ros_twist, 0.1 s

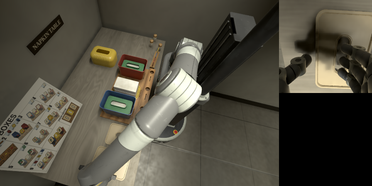R 310 629 45, 0 0 -100, -2 -100 0, 59, tips 0 -42 176, 30 40 178, 0 40 178, -30 40 178. Base. Camera 204 553 836, 7 -48 -88, -96 -26 7

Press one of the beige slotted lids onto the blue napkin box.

twist: {linear: {x: 0.000, y: -0.004, z: -0.018}, angular: {x: 0.00, y: 0.00, z: 0.00}}
gripper: {position: 0.059}
thumb: {thumb_x: 0.000, thumb_y: 0.000, thumb_z: 0.000}
index: {index_x: 0.000, index_y: 0.000, index_z: 0.000}
middle: {middle_x: 0.000, middle_y: 0.000, middle_z: 0.000}
ring: {ring_x: 0.000, ring_y: 0.000, ring_z: 0.000}
cmd_vel: {linear: {x: 0.000, y: 0.000}, angular: {z: 0.00}}
